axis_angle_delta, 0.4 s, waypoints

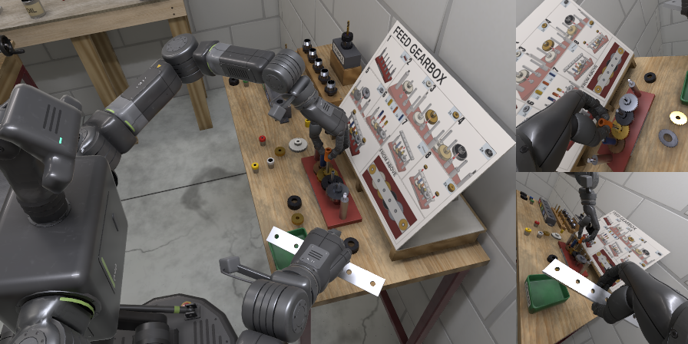R 508 -107 138, 25 28 -93, 62 69 37, 26, tips 15 25 124, 24 66 126, 6 67 125, -10 43 56, -22 42 51. L 592 171 122, 0 0 -100, -87 50 0, 8, tips 15 -35 124, 24 -57 125, 6 -59 125, -10 -42 57, -21 -41 52. Base. Camera 404 -448 782, 2 67 -74, 98 -14 -10

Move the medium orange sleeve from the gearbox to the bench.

right position: 0.0 0.0 0.0; gripper: 1.1; thumb: 0.3 2.5 -0.8; index: -0.1 -1.2 -0.3; middle: 0.0 -1.0 -0.3; ring: 0.0 0.0 0.0; little: 0.0 0.0 0.0
left position: -0.1 0.6 2.0; rotation: 0.50 0.87 -0.04 0.1; gripper: 0.0; thumb: 0.2 -0.7 -0.2; index: -0.1 0.4 -0.1; middle: 0.0 0.3 -0.2; ring: 0.0 0.0 0.0; little: 0.0 0.0 0.0
base: 0.0 0.0 0.0
